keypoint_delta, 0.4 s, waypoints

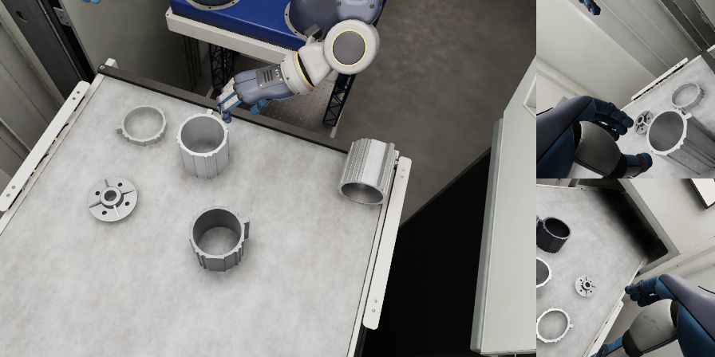R -208 429 529, 0 100 0, -32 0 -95, 81, tips 13 -10 103, 18 89 104, 3 90 105, -11 90 102. L -6 580 405, -28 96 -3, 95 28 15, 37, tips 13 -15 104, 18 -64 105, 3 -65 105, -10 -65 102. Camera 775, 6 90 42, 100 -7 0

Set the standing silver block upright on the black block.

R499500500 L475565503498501497489495511t500500500i500500500m500500500r500500500
